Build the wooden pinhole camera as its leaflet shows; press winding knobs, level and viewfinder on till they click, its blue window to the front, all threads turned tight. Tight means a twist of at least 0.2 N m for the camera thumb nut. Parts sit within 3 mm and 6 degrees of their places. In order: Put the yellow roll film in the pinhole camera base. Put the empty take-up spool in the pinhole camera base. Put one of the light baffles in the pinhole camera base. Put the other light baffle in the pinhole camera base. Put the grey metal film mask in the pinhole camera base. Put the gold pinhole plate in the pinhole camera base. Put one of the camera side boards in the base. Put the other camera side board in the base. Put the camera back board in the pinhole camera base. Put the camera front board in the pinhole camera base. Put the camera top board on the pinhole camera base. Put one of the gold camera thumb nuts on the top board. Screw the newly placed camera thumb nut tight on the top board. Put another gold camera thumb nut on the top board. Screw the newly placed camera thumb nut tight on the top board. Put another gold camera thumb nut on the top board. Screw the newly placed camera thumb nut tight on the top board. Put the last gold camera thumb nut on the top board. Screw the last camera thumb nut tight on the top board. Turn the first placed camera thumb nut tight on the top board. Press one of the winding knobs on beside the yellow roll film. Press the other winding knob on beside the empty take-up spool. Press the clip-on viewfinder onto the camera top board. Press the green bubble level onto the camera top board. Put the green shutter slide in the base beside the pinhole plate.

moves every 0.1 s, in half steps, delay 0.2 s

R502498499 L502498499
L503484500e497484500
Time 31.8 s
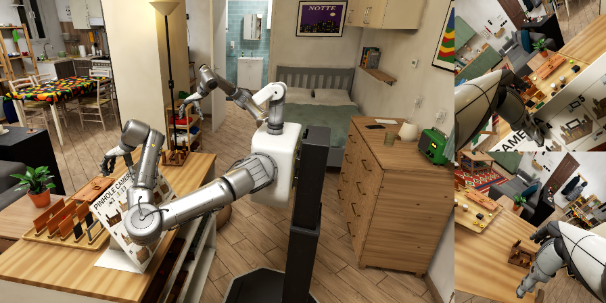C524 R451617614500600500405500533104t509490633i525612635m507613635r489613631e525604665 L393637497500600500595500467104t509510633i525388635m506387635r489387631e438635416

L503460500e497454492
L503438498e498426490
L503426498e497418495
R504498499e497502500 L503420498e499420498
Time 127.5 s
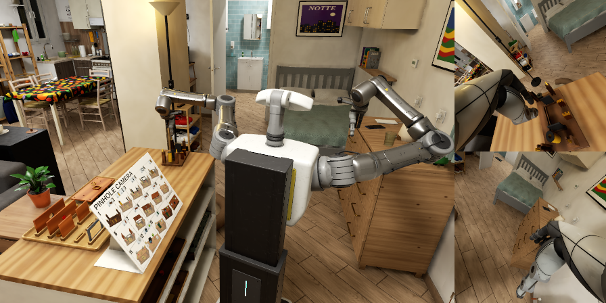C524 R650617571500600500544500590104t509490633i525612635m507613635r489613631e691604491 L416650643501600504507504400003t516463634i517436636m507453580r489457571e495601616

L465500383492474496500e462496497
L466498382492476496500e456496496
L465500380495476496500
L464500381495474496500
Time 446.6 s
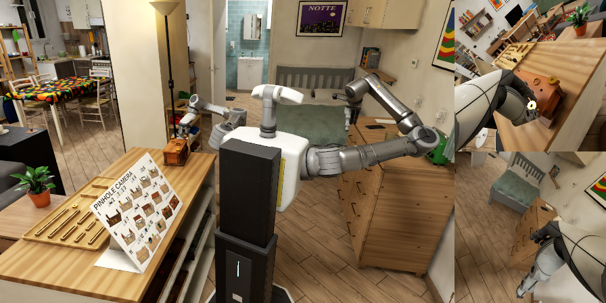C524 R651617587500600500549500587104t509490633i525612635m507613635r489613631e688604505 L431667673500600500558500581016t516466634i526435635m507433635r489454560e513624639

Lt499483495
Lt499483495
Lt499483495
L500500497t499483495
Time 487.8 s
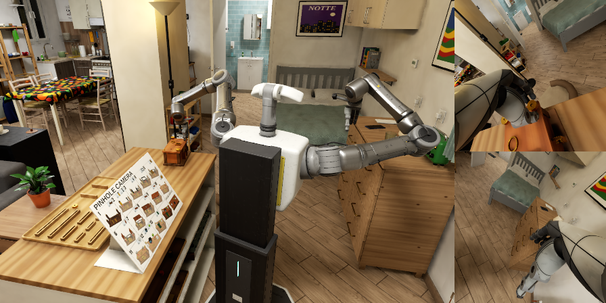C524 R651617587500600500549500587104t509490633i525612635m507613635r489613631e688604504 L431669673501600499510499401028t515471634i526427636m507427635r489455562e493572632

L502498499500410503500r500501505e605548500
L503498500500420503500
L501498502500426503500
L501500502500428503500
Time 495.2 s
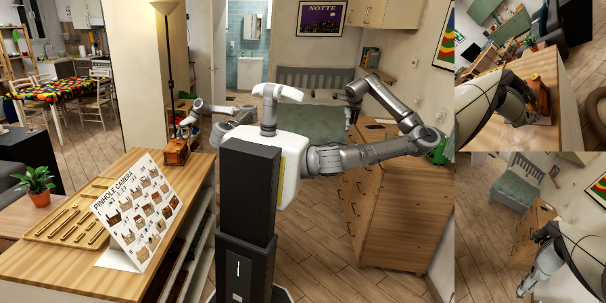C524 R651617587500600500549500587104t509490633i525612635m507613635r489613631e688603504 L432669674501600501590499544027t515471634i526428636m507427636r489457571e527619636

L496496498499436498500
L498496497499474498500
hold
hold
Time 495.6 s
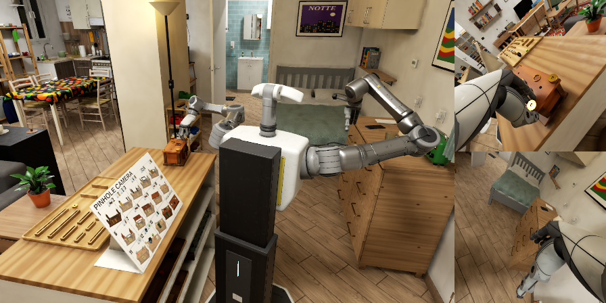C524 R650617587500600500549500587104t509490633i525612635m507613635r489613631e688604504 L431669674500600500545500589027t515471634i526428636m507427636r489457571e510619640

hold
hold
Lt501496500i500506500m500504500
L499498498t501495500i500507500m500505500
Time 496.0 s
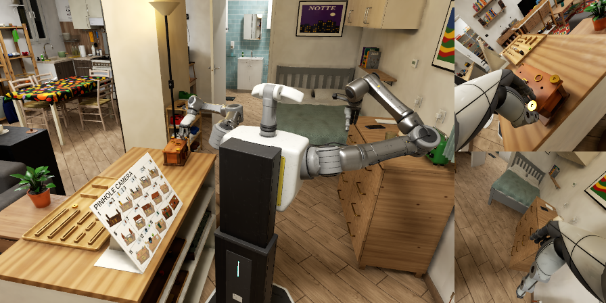C524 R651617587500600500549500587104t509490633i525612635m507613635r489613631e688604504 L431669674500600500543500590027t515471634i526428636m507427636r489457571e508619641

Lt501495500i500507500m500506500
Lt500499500i500505500m500506500
Lt501493498i499506498m500504498
Lt502479493i498511495m499509495r500500497
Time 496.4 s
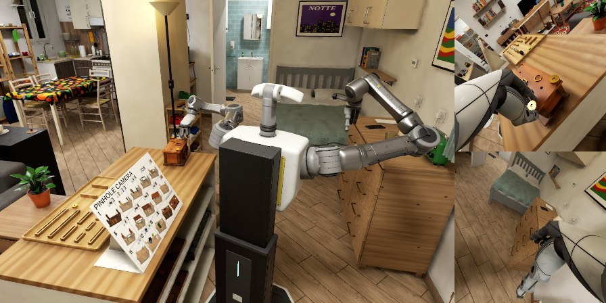C524 R651617587500600500549500587104t509490633i525612635m507613635r489613631e688604504 L431669674500600500544500590019t516468635i526433636m507431636r489457571e508619641

Lt504468487i497516494m499514493
Lt504466486i497517494m499515493r500500497
Lt504467486i497517493r500500497
Lt503468486m499516492r500500497
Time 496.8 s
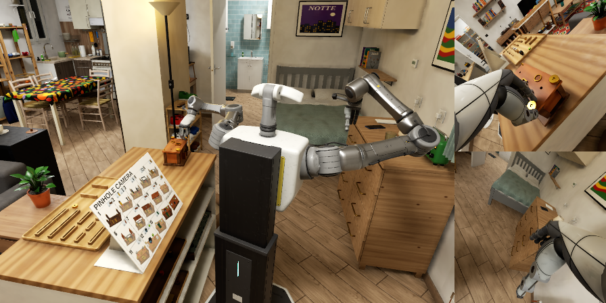C524 R651617587500600500549500587104t509490633i525612635m507613635r489613631e688604504 L431669674500600500544500590015t516465634i526435636m507433635r489456568e508619641

Lt503468486i496517493r500500497
Lt503468486r500499497
L503494498t503468486r500499497
Lt503468486m500516493r500499497
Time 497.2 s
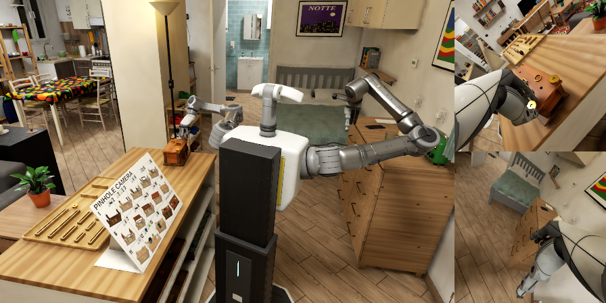C524 R651617587500600500549500587104t509490633i525612635m507613635r489613631e688604504 L431669674500600500544500590014t516465634i527435635m506433635r489456565e508619641

Lt503468486r500499498
Lt503468486
Lt503468486r500498499
Lt503468486
L500496497t503468486
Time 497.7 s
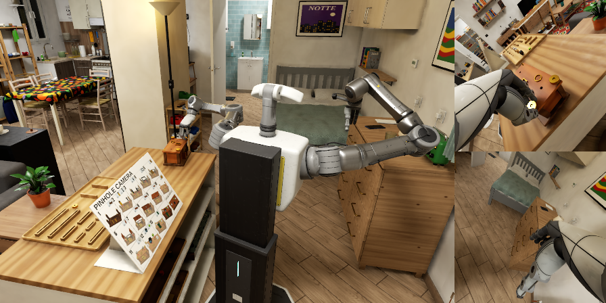C524 R651617587500600500549500587104t509490633i525612635m507613635r489613631e688604504 L431669674500600500544500590015t516465634i526435636m507433635r489454561e508619641

L500500497502502499500t503468486
L500502497502512499500t503468486
L500500497500526500500t503468486
L500500497500534500500t503468486
L500500497500538500500t503468486
L500500497500540500500t503468486e542504487
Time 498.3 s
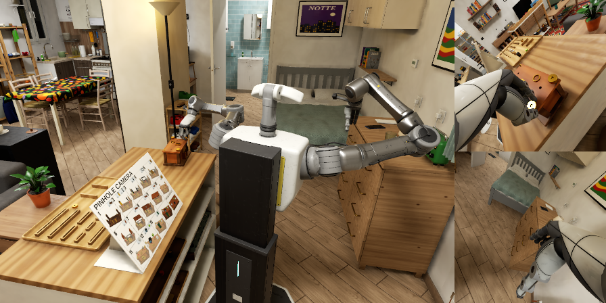C524 R651617587500600500549500587104t509490633i525612635m507613635r489613631e688604504 L431669674501600500551500586015t516465634i526435635m507433635r489453560e511620640

L500500497500540500500t503468486
L500500497501538502500t503468486
L502500496501538502500t503468486
L502500496500540500500t503468486e535494490
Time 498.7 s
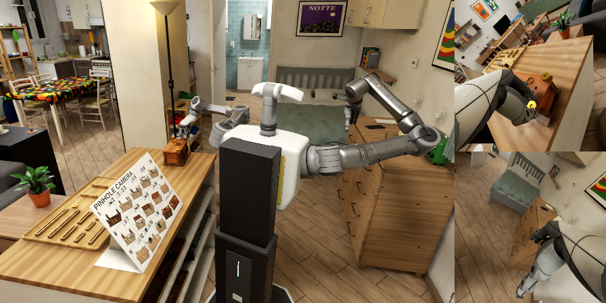C524 R651617587500600500549500587104t509490633i525612635m507613635r489613631e688603504 L431669674501600500573499569015t516465634i526435635m507433635r489453560e518620638

L500500497500540500500t503468486
L500500497500540500500t503468486
L500500497501538502500t503468486
L499500496501538502500t503468486
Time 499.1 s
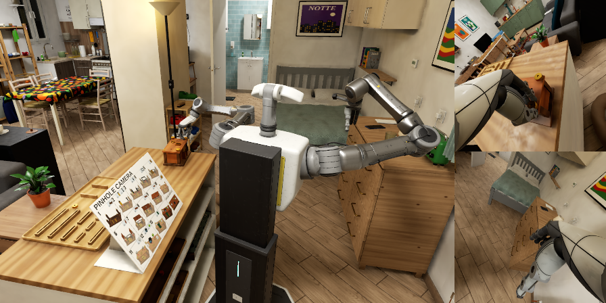C524 R651617587500600500549500587104t509490633i525612635m507613635r489613631e688604504 L431669674501600500589499546015t516465634i526435635m507433635r489453560e525619636

L499500496500538500500t503468486
L499500496500540500500t503468486e519476492
L499500496502540499500t503468486
L499500496502538499500t503468486m498516492
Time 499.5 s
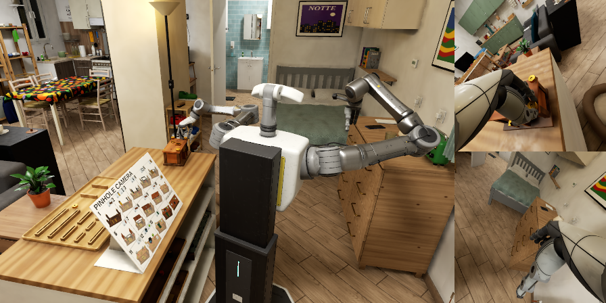C524 R651617587500600500549500587104t509490633i525612635m507613635r489613631e688604504 L431669674500600500598500521015t516465634i526435635m507433635r489453560e531617634

L499500496500538500500t503468486
L499500496500538500500t503468486e504458495
L499500496500540500500t503468486
L499500496500540500500t503468486
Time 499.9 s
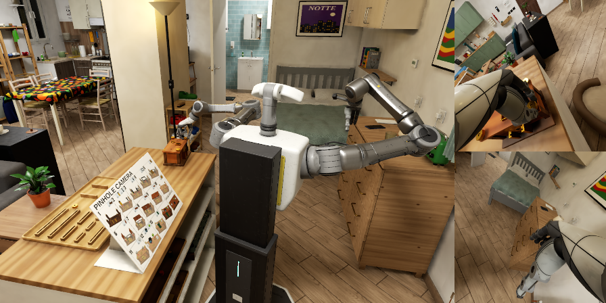C524 R651617587500600500549500587104t509490633i525612635m507613635r489613631e688603504 L432670674501600500600499493014t516465634i526435635m506433635r489453560e533610633

L498500494500538500500t503468486e481432497
L498500494502538499500t502468486
L498500494502540499500t502468486
L498500494500540500500t502469486e459430494
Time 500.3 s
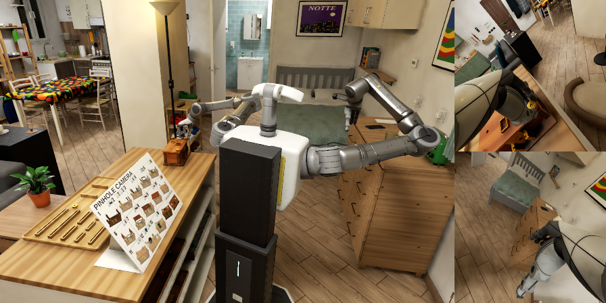C524 R651617587500600500549500587104t509490633i525612635m507613635r489613631e688604504 L432670674500600500594500466014t516465634i526435636m506433635r489453560e531598632

L498500494499540498500t502469486e459448497
L498500494499540498500t502469487
L497500495500540497500t502469487i496519493
L497500495502540499500t502469487
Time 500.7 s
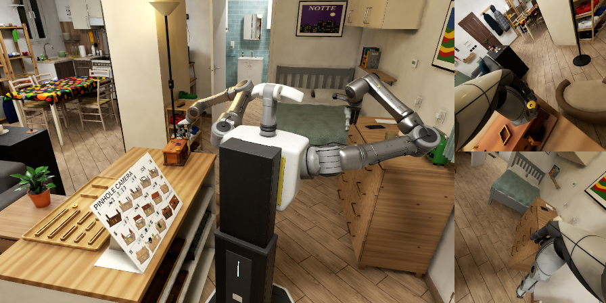C524 R651617587500600500549500587104t509490633i525612635m507613635r489613631e688604504 L432670674500600500581500442015t516464634i526434636m505433635r489453560e523583631

L497500495500540497500t502469486i497520492m501515493
L498500497500540497500t501469487i498521492m501513494
L499500498502540499500t501469487
L502500499502540499500t501469487m499511495
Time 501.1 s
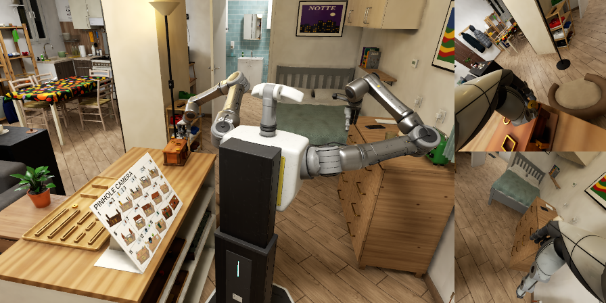C524 R651617587500600500549500587104t509490633i525612635m507613635r489613631e688604504 L431670673500600500562500422014t516464634i525433636m506436634r489453560e512573630

L500498497502540499500t501469487
L499498498500536497500t501469487
L499498498499526498500t501470487i494521492
L499498498500518500500t501470487
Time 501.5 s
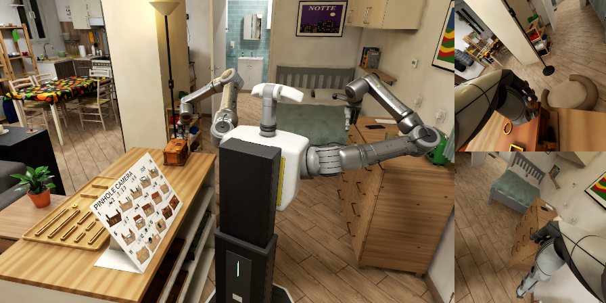C524 R651617587500600500549500587104t509490633i525612635m507613635r489613631e688604504 L431670673500600500539500408012t516464634i528434636m506436634r489453560e503570630

L499498498500514500500t501470487i495521491
L499498498500514500500t501470487
L500498497500498500500t501470487i495522491
L500498497t501470487
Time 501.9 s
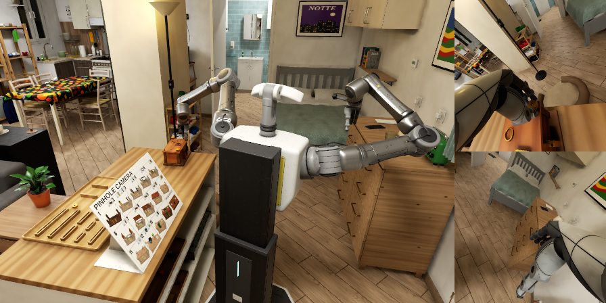C524 R651617587500600500549500587104t509490633i525612635m507613635r489613631e688604504 L431670673500600500525500403013t516464634i527433636m505437634r489453560e499570630

Lt501470487
Lt501470487m501510495
Lt500470487
Lt500480493i497515495m500507497
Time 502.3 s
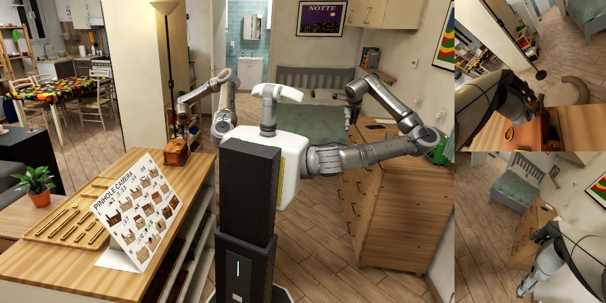C524 R651617587500600500549500587104t509490633i525612635m507613635r489613631e688604504 L431670673500600500526500404013t516464634i526433636m505437634r489453560e500570630

L500496497t500495499i499504499m500502499
Lt500501500i500500499m499500500
L502496499i500500499m500499500
L503496498500498500500t500501500i499500500
L503496498501490502500i499500500m501499500
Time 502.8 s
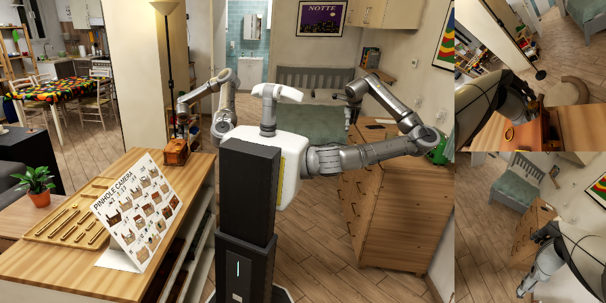C524 R651617587500600500549500587104t509490633i525612635m507613635r489613631e688604504 L431670673500600500526500403016t516466634i527431636m505435634r489453560e500570630

L502496496501480502500t500503500i499497500m500497500
L500496497500468500500t499505500i500495500m501494500r500502504
L500498497500462500500i500495499m501493500r500503507e539508500
L500498497500474500500i500499499r500503507
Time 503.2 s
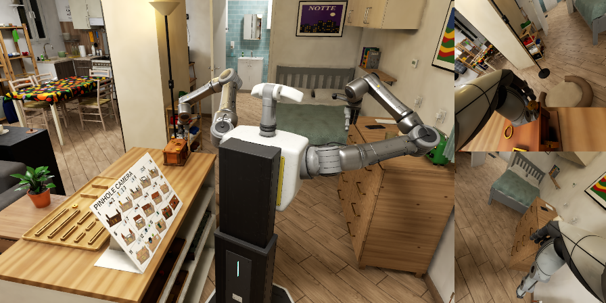C524 R651617587500600500549500587104t509490633i525612635m507613635r489613631e688604504 L431669673500600500535500406021t516468634i526429636m505432635r489453560e503570630

Lm501499500r500501506
Li500502500r500500504
hold
hold
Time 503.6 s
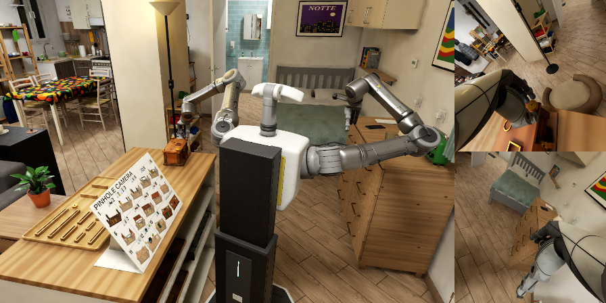C524 R651617587500600500549500587104t509490633i525612635m507613635r489613631e688604504 L432669673500600500549500413029t515471634i526426635m507427635r489457569e507571630

Lm500500501r500500501
L502500499
hold
L499500498
hold
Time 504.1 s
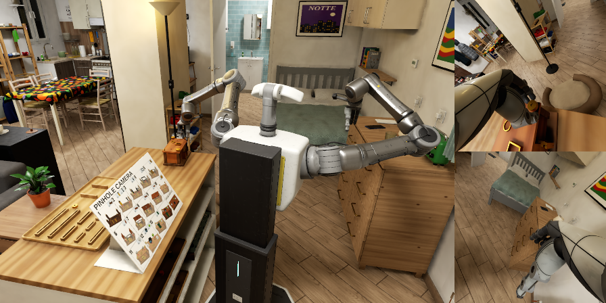C524 R651617587500600500549500587104t509490633i525612635m507613635r489613631e688604504 L432669673500600500549500413028t515472634i526428635m507427636r489456571e507571630

hold
L500496497m500501500
Lt501497500i500504500m500505500
Lt501496500m500506500
L499498498t501496500i500505500m500506500
Lt501496500i500499500m500501499
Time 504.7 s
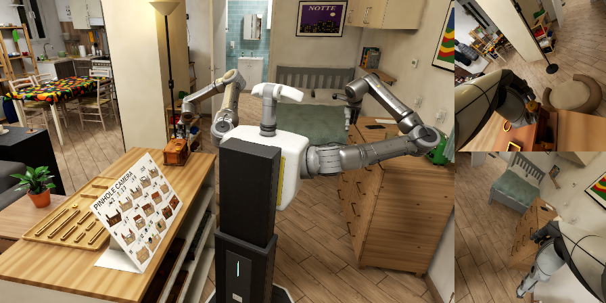C524 R651617587500600500549500587104t509490633i525612635m507613635r489613631e688604504 L432669673500600500549500413026t515471634i526429635m507429636r489456571e507571630

L500498497i500499500m500500499
Lt500501500i500502500m500502499
Lt500492498i499507499m500508498r500500498
Lt501486496i499510498m499510497r500500497
Lt501485495i498509497m499510496r500500497
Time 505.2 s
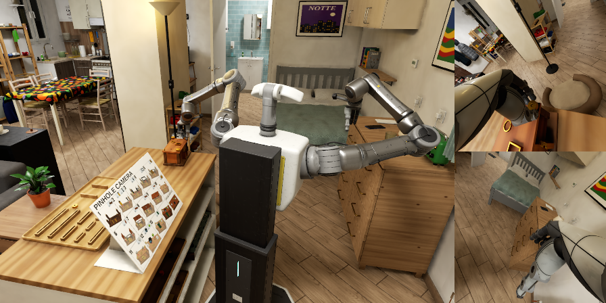C524 R651617587500600500549500587104t509490633i525612635m507613635r489613631e688604504 L432669673500600500549500413020t516467634i526430636m507431636r489456571e507571630

Lt501482494i498510497m499510496r500500497
Lt502479492i498511496m500512495r500500497
Lt502474490i498514495m500514494r500500497
L500502497t503472488i498515494m500515493r500500497
L502504499500502500500t503470487i497516494m499516492r500499497
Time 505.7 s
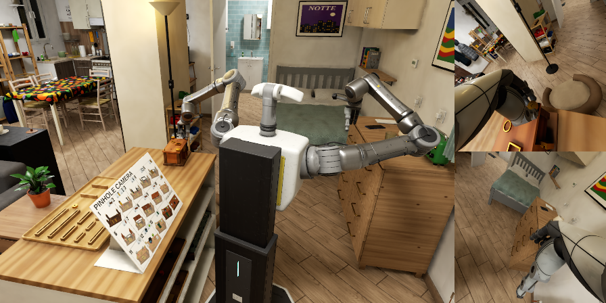C524 R651617587500600500549500587104t509490633i525612635m507613635r489613631e688604504 L432669674500600500549500413016t516465634i526432636m506434635r489456567e507571630

L502504499500516500500t503471487r500499497
L500504497500530500500t503471488r500499497
L499502498500538500500t502471488r500499498
L499502498500536500500t502472488
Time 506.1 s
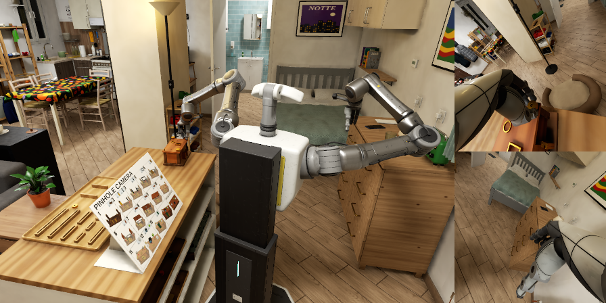C524 R651617587500600500549500587104t509490633i525612635m507613635r489613631e688604504 L432669673500600500545500411014t516464633i526433635m506434635r489455563e506571630

L499502498500524500500t502471487m500515493r500499499
Lt502471488
Lt502471488
Lt502471488
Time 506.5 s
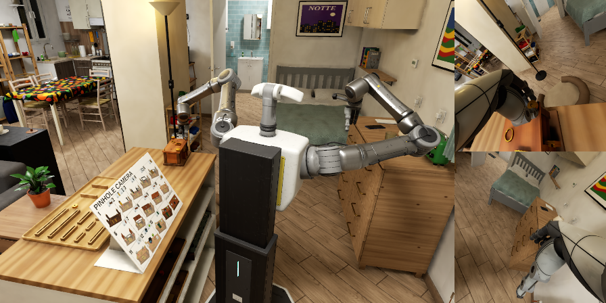C524 R651617587500600500549500587104t509490633i525612635m507613635r489613631e688604504 L432670673499600500524500403014t516464633i526433635m506435634r489454561e501571631

L500502497500504500500t502471488
L500502497499518498500t502471488e480498499
L499502498499528498500t501472488
L499502498502524499500t501472488
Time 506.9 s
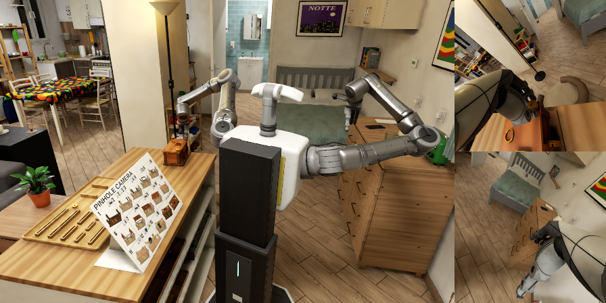C524 R651617587500600500549500587104t509490633i525612635m507613635r489613631e688604504 L432670673499600500522500402014t516464633i526433635m506435634r489454560e500571631

Lt501471487
L502502499500504500500t501471487m501513494
Lt501471487
Lt501471488
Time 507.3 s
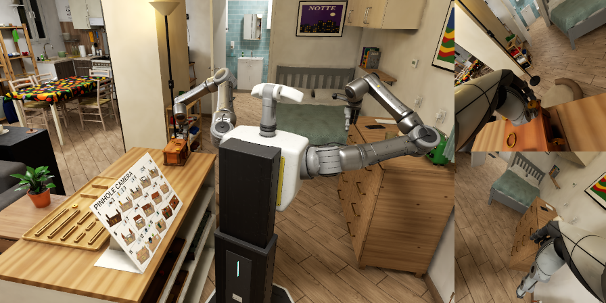C524 R651617587500600500549500587104t509490633i525612635m507613635r489613631e688604504 L431670673500600501510501400014t516464633i526433635m505435634r489454560e496570630

Lt501471488
Lt501471487
Lt501471487
L502502499500510500500t501471487
L502502499500524500500t500471488
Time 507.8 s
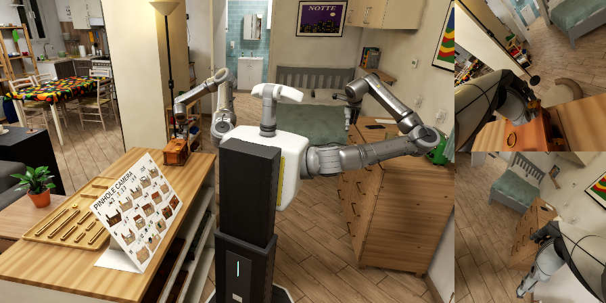C524 R651617587500600500549500587104t509490633i525612635m507613635r489613631e688604504 L431670673499600501510501401014t516464633i526433635m506435634r489454560e496570630

L502502499499528498500t500471488
L500502497499520498500t500471488
Lt500471488m500513495
Lt500471488
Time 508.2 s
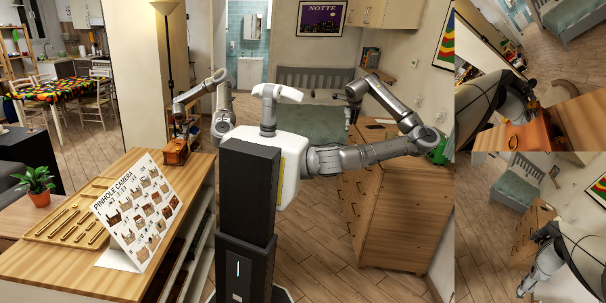C524 R651617587500600500549500587104t509490633i525612635m507613635r489613631e688604504 L431670673500600500499500400014t516464633i526433635m506435634r489454560e493570631

Lt500471488i497517494
L503502498500510500500t500471488
L503502498500524500500t500471488
L503502498500528500500t500471488e474504501
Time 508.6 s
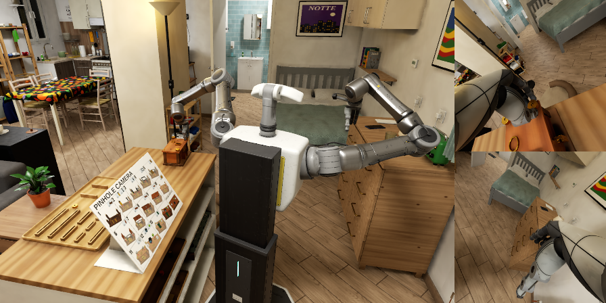C524 R651617587500600500549500587104t509490633i525612635m507613635r489613631e688604504 L431670673500600500496500400014t516464633i526432635m506435635r489454560e492570631

L500502497499520498500t500471488m500512495
Lt500471487m499510495
Lt500471487m499508496
Lt500471487i497518493
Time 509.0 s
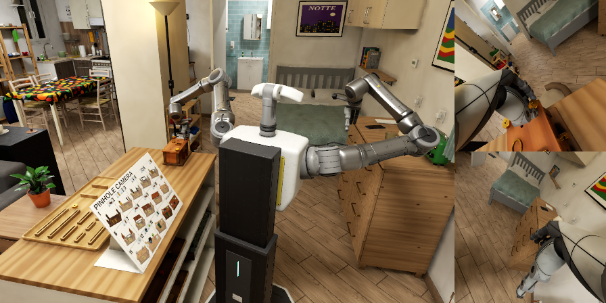C524 R650617587500600500549500587104t509490633i525612635m507613635r489613631e688604504 L431670674500600501482501402013t516464633i526432635m507438634r489454560e488570631

Lt500471487
L500498497t499472488
Lt499472488
Lt499472488
Lt499472488
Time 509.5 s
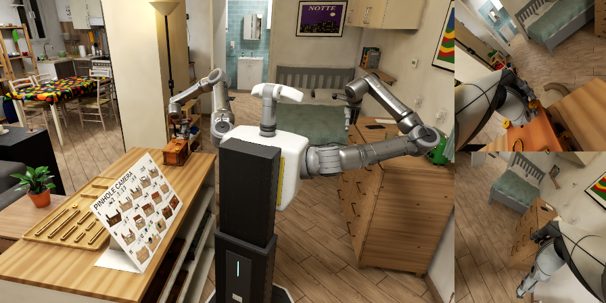C524 R651617587500600500549500587104t509490633i525612635m507613635r489613631e688604504 L431670674500600500481500402013t516464633i526432635m506438634r489454560e488570631

L500498497t499472488
Lt499472488
Lt499472488
Lt499472488
Lt499478492i497514496m500506498
Lt499492498i499505499m500502499
Lt500501500i500499500m500500499
Lm500500499
Lm500499500
Lt500500499i500499500
Lt500502500i500497500m500497500
Lt499507500i500494499m500490500r500501503
Lt499507501i499495500m501488501r500502506
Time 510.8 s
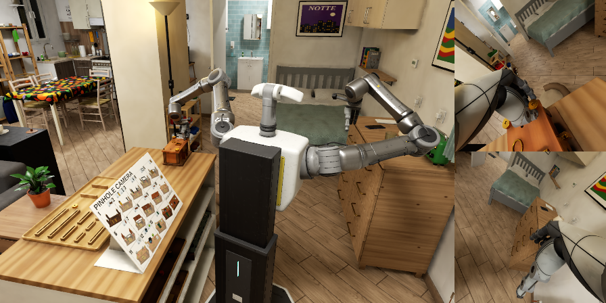C524 R651617587500600500549500587104t509490633i525612635m507613635r489613631e688604504 L431670674500600500481500402017t516466633i526429636m506436634r489454560e488571631

Li499498500r500502508
L500494497i500501500m501498501r500501506
L500480497i500502500r500501505
L502464496
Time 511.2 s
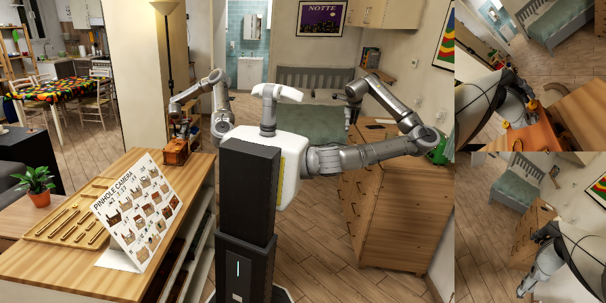C524 R651617587500600500549500587104t509490633i525612635m507613635r489613631e688604504 L431670674500600500481500402032t515473634i526424635m507425635r489456566e488571631

L502454496
L500456497
L499470498
hold
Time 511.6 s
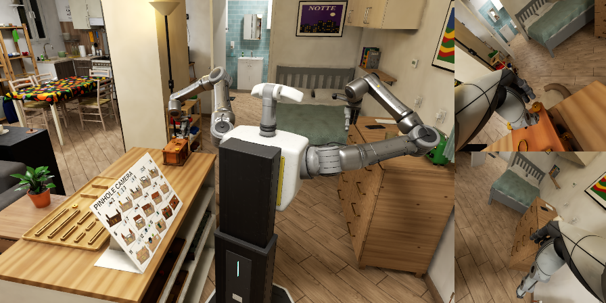C524 R651617587500600500549500587104t509490633i525612635m507613635r489613631e688604504 L432664673500600500481500402032t515474634i526426635m507425635r489457571e490568629

hold
hold
L500498497
hold
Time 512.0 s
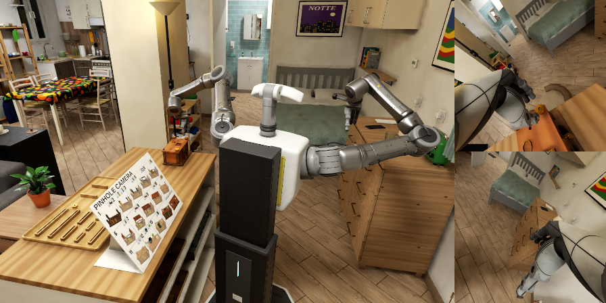C524 R651617587500600500549500587104t509490633i525612635m507613635r489613631e688604504 L432660673500600500481500402032t515474634i526426635m507425635r489457571e491566628

Le521522512
Le534546525
Le543564531
Le539566529
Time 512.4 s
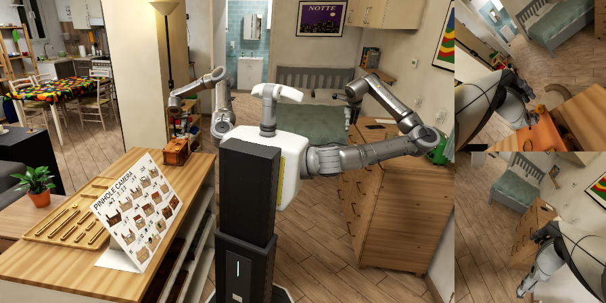C524 R651617587500600500549500587104t509490633i525612635m507613635r489613631e688604504 L432660673500600500481500402032t515474634i526426635m507425635r489457571e492567629

hold
hold
hold
hold
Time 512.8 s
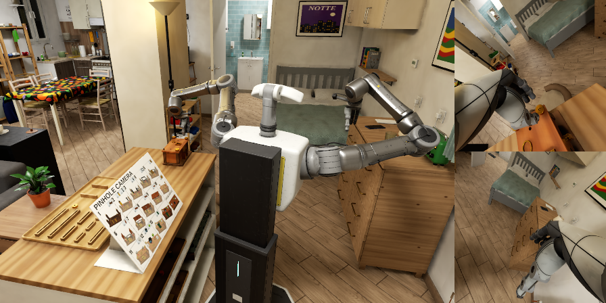C524 R651617588500600500549500587104t509490633i525612635m507613635r489613631e688604504 L432660674500600500481500402032t515474634i526426635m507425635r489457571e498578634

hold
L482498474500492500500
L462498446500484500500
L445498421500478500500
